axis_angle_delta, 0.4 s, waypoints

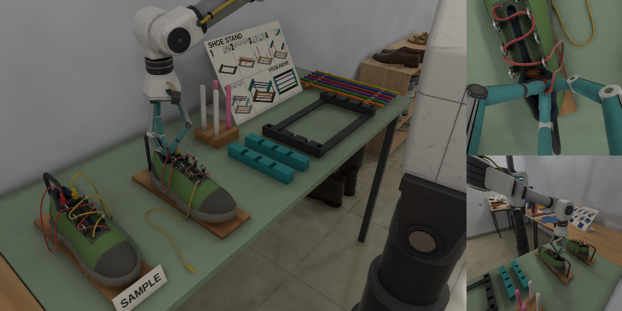R 584 -33 935, 0 0 -100, 79 62 0, 0, tips 0 -4 198, 7 4 199, -5 4 198. Camera -10 487 1419, 51 -67 -54, -80 -61 1

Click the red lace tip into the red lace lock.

position: -0.1 0.0 -0.7; rotation: -0.53 0.25 -0.81 0.3; thumb: 0.0 0.1 0.1; index: -0.8 -0.5 -0.2; middle: 0.4 -0.4 -0.1
